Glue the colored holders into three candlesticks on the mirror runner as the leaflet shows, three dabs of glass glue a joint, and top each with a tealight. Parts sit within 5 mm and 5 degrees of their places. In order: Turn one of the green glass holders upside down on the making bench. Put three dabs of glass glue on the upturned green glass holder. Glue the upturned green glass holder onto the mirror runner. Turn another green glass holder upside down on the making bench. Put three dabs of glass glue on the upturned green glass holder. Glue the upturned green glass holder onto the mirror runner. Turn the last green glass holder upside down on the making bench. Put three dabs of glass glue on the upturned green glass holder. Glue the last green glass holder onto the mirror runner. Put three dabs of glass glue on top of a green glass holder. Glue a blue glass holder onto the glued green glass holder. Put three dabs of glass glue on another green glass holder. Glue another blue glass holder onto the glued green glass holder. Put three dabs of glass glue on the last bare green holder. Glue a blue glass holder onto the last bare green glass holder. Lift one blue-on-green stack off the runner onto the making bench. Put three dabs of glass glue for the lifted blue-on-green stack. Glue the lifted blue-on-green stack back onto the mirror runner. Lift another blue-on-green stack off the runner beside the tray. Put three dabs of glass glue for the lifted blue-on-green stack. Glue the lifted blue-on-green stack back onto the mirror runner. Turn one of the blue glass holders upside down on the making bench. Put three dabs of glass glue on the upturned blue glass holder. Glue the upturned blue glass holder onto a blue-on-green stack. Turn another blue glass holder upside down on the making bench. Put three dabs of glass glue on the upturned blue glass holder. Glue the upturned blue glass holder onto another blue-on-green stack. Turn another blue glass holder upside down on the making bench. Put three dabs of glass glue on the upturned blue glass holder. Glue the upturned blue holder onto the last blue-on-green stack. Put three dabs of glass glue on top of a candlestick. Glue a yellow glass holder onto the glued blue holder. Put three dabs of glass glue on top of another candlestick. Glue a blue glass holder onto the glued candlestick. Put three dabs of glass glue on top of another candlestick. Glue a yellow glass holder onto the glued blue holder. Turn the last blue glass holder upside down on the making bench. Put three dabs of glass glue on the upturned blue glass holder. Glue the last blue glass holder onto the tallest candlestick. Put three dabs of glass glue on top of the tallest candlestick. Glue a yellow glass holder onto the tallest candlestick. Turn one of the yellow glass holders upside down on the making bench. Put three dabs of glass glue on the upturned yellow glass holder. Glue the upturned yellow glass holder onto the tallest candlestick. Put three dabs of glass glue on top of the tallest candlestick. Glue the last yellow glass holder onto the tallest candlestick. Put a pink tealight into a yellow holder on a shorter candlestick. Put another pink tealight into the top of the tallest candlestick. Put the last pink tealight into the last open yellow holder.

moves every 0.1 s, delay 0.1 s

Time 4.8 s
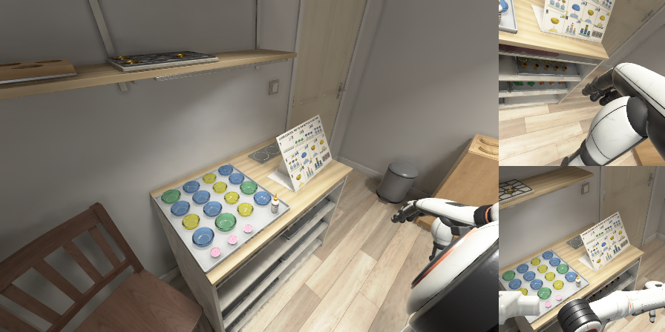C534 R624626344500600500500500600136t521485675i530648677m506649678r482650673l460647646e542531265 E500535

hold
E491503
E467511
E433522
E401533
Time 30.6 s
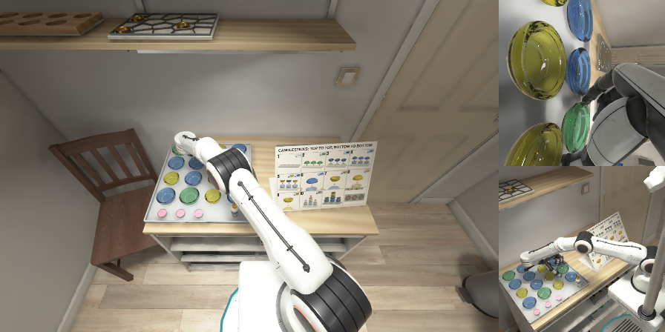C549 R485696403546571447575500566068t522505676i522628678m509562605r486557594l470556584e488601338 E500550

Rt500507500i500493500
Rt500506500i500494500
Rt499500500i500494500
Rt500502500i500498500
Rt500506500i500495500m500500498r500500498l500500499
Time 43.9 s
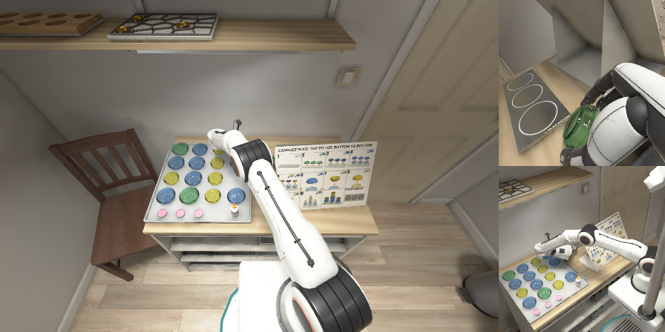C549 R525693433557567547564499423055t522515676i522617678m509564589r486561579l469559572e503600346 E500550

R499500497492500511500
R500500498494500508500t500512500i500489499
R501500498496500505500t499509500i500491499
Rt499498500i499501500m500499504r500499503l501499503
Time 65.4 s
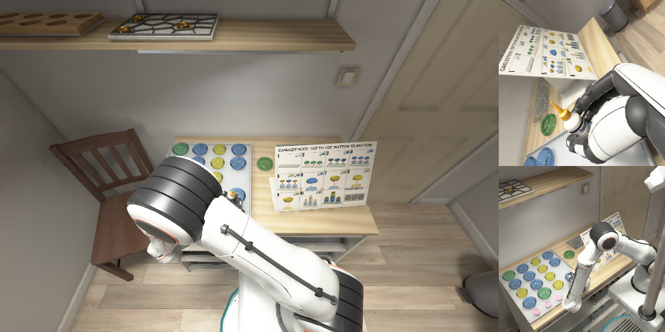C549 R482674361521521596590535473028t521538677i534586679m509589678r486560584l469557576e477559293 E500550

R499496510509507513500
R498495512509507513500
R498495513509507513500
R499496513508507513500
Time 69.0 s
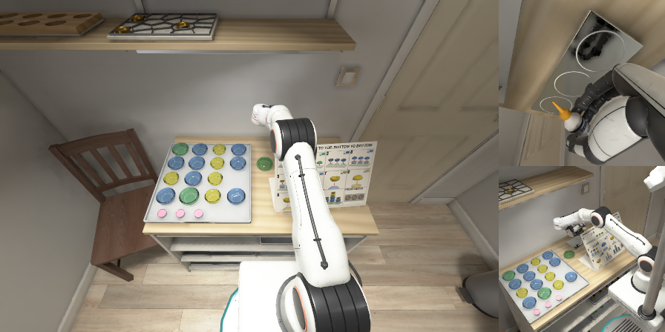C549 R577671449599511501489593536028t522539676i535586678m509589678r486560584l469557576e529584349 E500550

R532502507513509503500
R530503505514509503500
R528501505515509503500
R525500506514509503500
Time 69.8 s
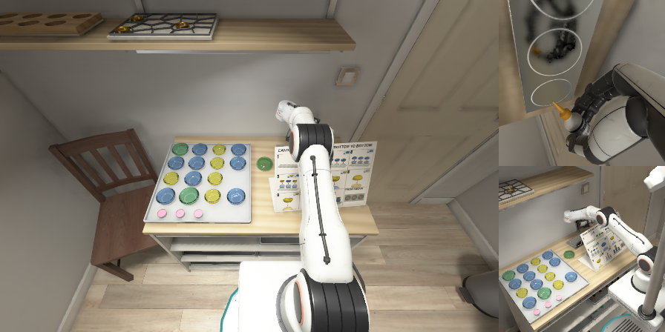C549 R602674454594525478498569572028t522539676i535586678m509589678r486560584l469557576e542590352 E500550

R518500507515508503500
R517499507514508503500
R516498507514508504500
R516498507515508504500
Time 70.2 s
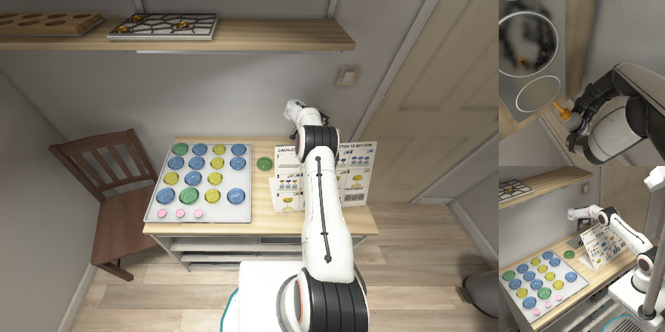C549 R610675457589536472506552585028t522539676i535586678m509589678r486560584l469557576e546592352 E500550

R515499506515507504500
R514500506514507504500
R512502505512506503500
R509506504509504502500
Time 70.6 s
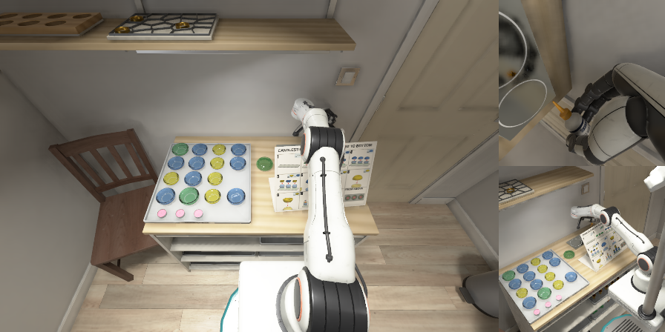C549 R616676460583548471514533593028t522538676i535586678m509589678r486560584l469557576e550593352 E500550

R505510502506502501500
R502513501503501500500
R501515499
R501514498
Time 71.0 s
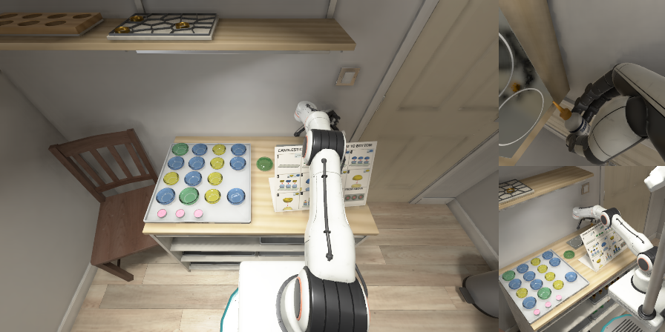C549 R619680461580553471518524595028t522538676i535586678m509589678r486560584l469557576e551596353 E500550

R500510498
R499505499
R499503499
hold
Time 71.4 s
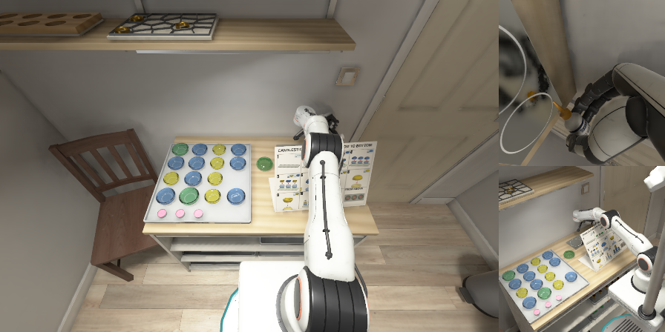C549 R619686461580553471519524595028t522538676i535586678m509589678r486560584l469557576e551599354 E500550

hold
hold
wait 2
R499498498
hold
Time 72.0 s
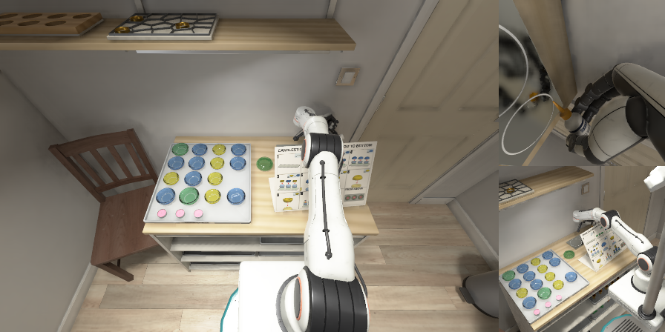C549 R619686461580553472518524595028t522538676i535586678m509589678r486560584l469557576e551600354 E500550

hold
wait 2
R500500499
R500501498
R500503498
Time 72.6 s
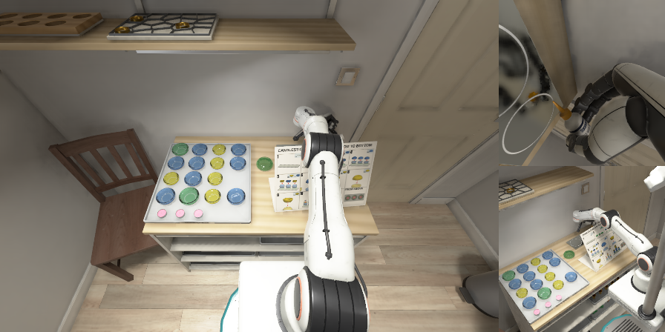C549 R619686461580553472518524595028t522538676i535586678m509589678r486560584l469557576e551599354 E500550

R500504498
R500504498
R500504498
R500503499
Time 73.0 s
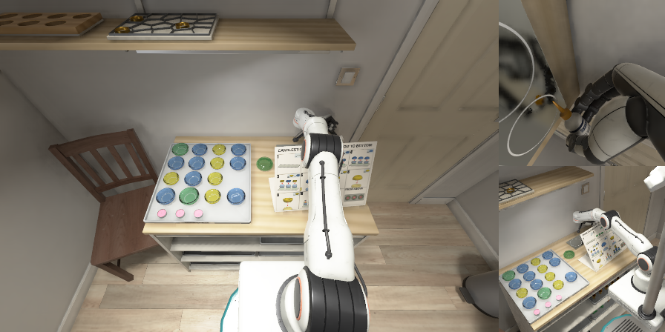C549 R619688460580553471518524595028t522538676i535586678m509589678r486560584l469557576e551600354 E500550

R500502499
hold
R499499499
R499499499
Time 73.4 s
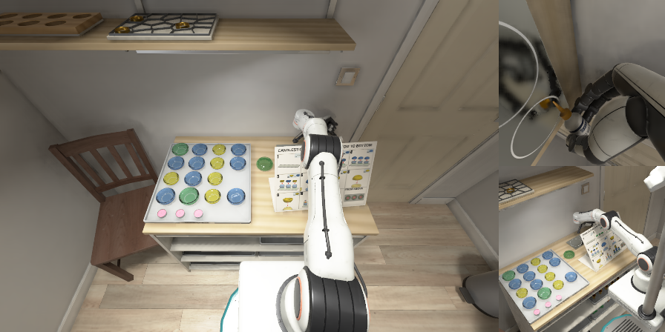C549 R619689460580553471518524595028t522538676i535586678m509589678r486560584l469557576e551601354 E500550

hold
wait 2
Rt501508499i498494499m500497499
Rt502512498i498492498m500495498r500500499l501501499
Rt502514497i498491497m500494497r500501497l500501498
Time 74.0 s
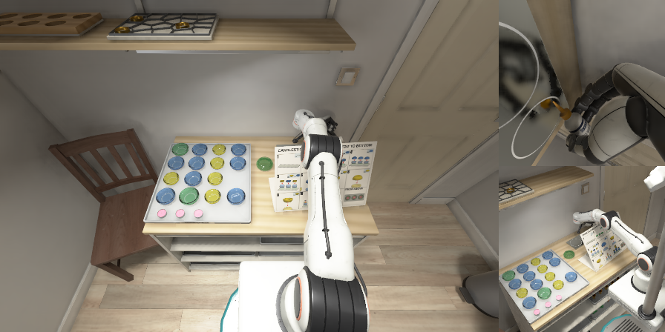C549 R619690460580553472518524595027t522538677i534586679m509589678r486560584l469558576e551601354 E500550

Rt502515497m499494498l500501497
Rr500501497
Rr500501498
hold
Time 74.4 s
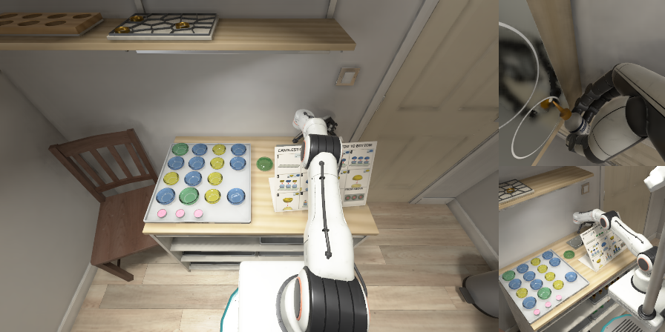C549 R619690460580553472518524595026t522539677i534586678m509588677r486560580l469559573e551601354 E500550

hold
R500496499501499500500t501512497i499492498m500496498l500501499
R501494498t501511498i499493499m500497499
R505493496t501510498i499494498
R510495494t501509498i499494498m500497499
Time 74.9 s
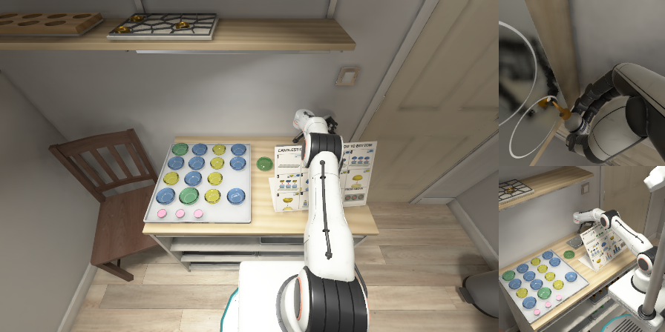C549 R619688461580553473517523596027t522539677i534586679m509588677r486561580l468560572e551599354 E500550

R515496492m500498499l501499501
R517498491t500508498r500500501
R518500491
R518500491i499495499r500499502l501500501
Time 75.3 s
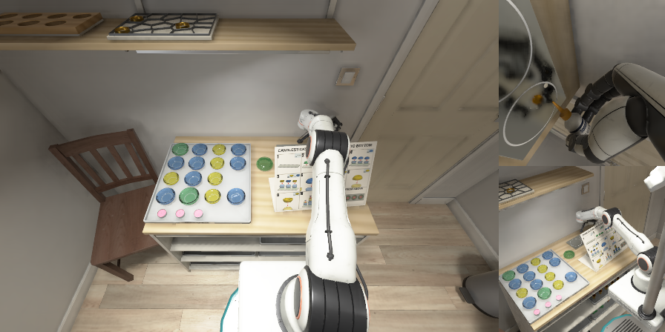C549 R625687458580553473517523596027t522538677i534586679m509589678r486561580l469559573e554596352 E500550

R519499491l501499502
R517499491
R514500492t501507499
R511502494
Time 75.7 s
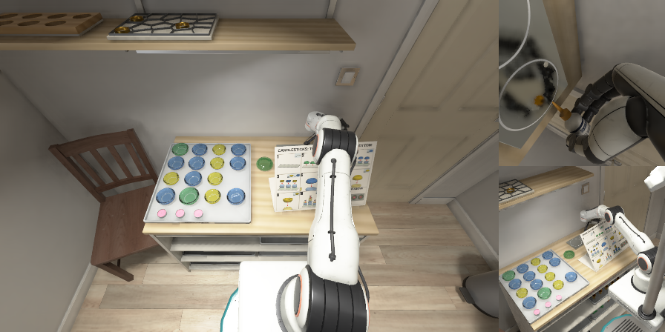C549 R632688454580553473517523596027t522538677i534586679m509589678r486560582l469558575e558593351 E500550

R506503496
R502504498
R499503499
R499502499r500500501l501500501
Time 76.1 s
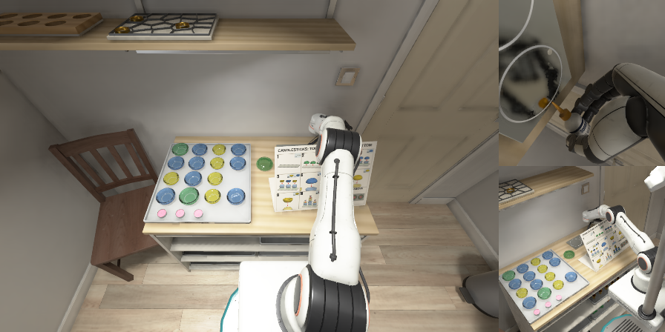C549 R636689453580553473517523596028t522538677i534586679m509589678r486560582l469558575e560594351 E500550

hold
hold
hold
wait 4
R500497499
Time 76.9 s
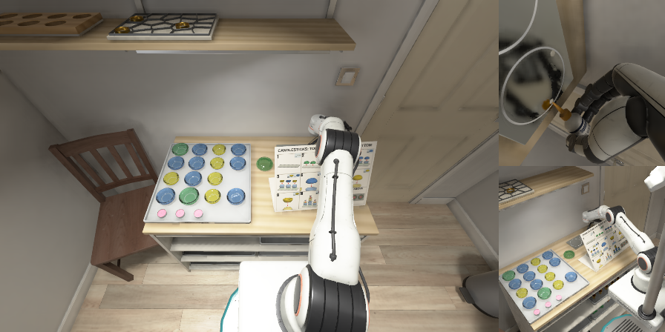C549 R635690453580553473517523596028t522538677i534586679m509589678r486560583l470558576e560594351 E500550

R499494498
R495493495
R491494492m500498500
R487496490500501500500
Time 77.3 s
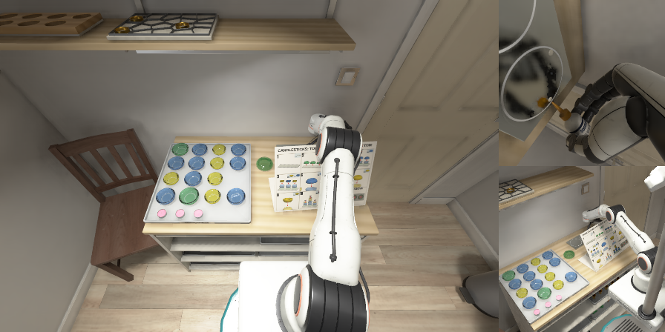C549 R634689452580553473517523596028t522538677i534586679m509589678r486560583l470558576e559592350 E500550

R485499488
R483499488
R484498489
R484498488
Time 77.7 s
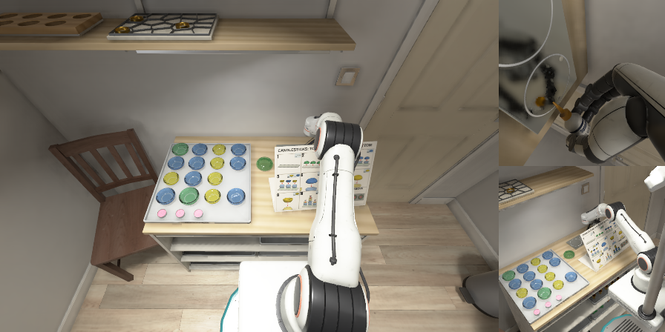C549 R628688447580553473518522596028t522538677i534586679m509589678r486560583l470558576e557586349 E500550

R484499486
R487500489
R490501492
R494503495
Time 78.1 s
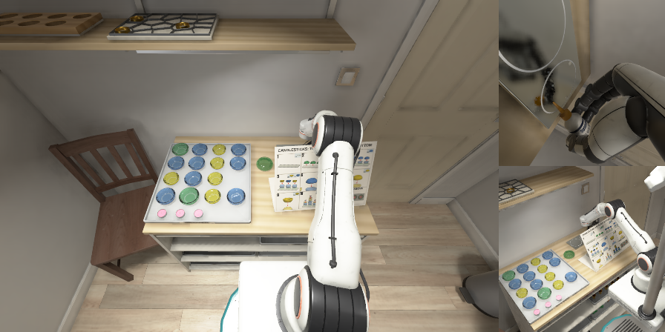C549 R622688443580553473518522596028t522538677i534586679m509589678r486560583l470558576e553580347 E500550

R497503498
R499502499
R500502499
hold
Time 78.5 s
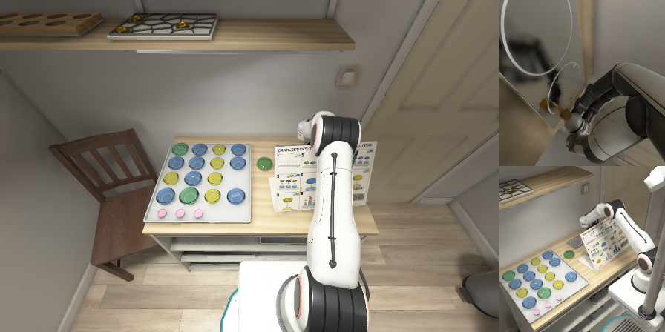C549 R620690442580553472518523596028t522538677i534586679m509589678r486560583l470558576e553581348 E500550

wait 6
Rt501511498i499493498m500496499
Rt501515496i498491497m500495497r499500499l500501499
Rt501515496r499501497l500501498
Rm500495498
Rr500501497l500501498
